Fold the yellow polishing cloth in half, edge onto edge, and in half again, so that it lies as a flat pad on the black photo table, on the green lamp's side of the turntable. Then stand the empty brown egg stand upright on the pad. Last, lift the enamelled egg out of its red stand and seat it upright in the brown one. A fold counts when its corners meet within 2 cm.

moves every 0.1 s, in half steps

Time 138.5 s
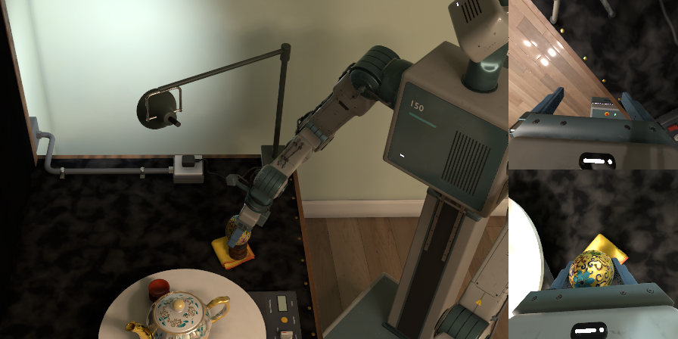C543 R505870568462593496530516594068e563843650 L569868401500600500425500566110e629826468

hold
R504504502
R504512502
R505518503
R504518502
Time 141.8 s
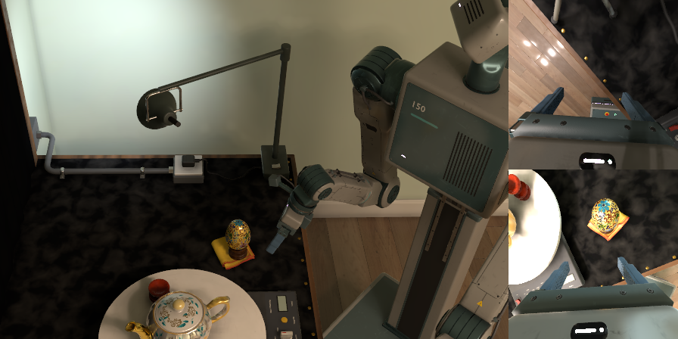C543 R531855554462592496530516594092e606856608 L570868400500600500425500566110e629826468

hold
R502498501
hold
hold
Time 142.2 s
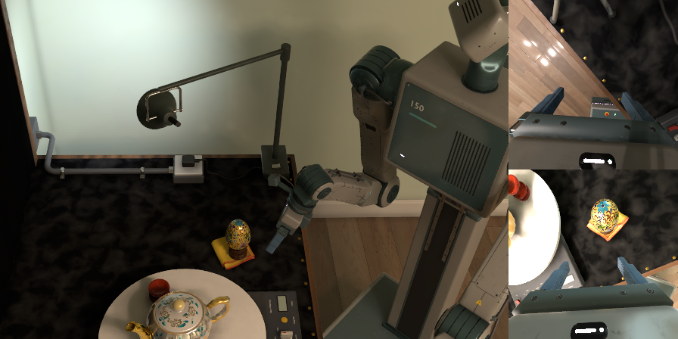C543 R531856554462592496530517594092e606856608 L569868401500600500425500566110e629826468

hold
hold
hold
hold
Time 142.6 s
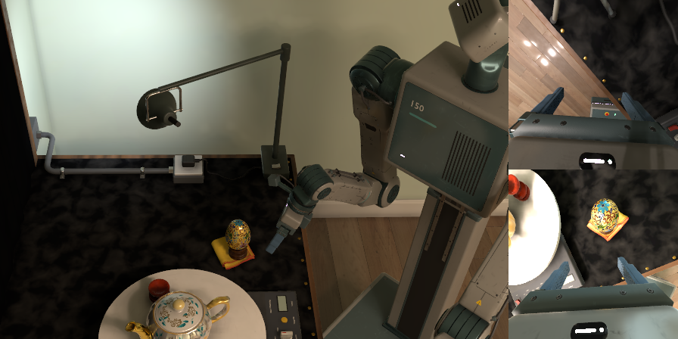C543 R531856554462592496530517594092e606856608 L569868401500600500425500566110e629826468

hold
hold
hold
hold
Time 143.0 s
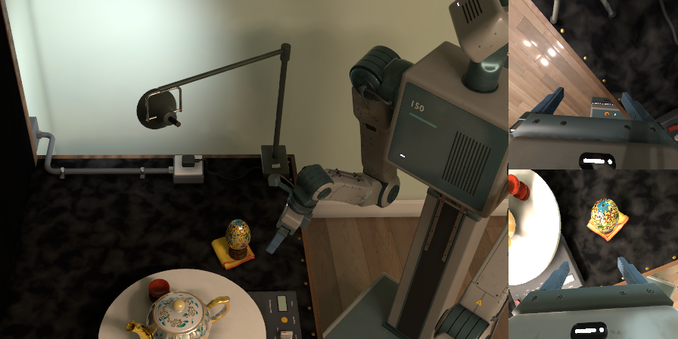C543 R531856554462592496530517594092e606856608 L569868401500600500425500566110e629826468

hold
hold
hold
hold
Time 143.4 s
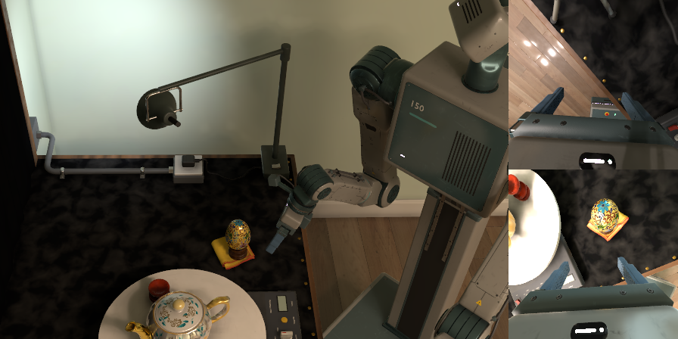C543 R531856554462592496530517594092e606856608 L569868401500600500425500566110e629826468

done
